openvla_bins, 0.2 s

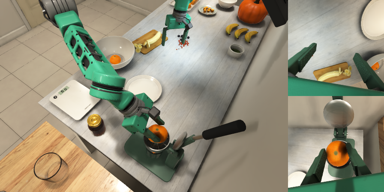R 52 119 580, 60 60 53, -28 78 -56, 51. L 156 -288 931, -7 64 76, -96 16 -22, 104. Base. Camera 1564, 2 -58 -82

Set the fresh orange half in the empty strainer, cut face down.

128 139 143 128 128 128 96 128 128 128 128 128 128 255 128 128 128
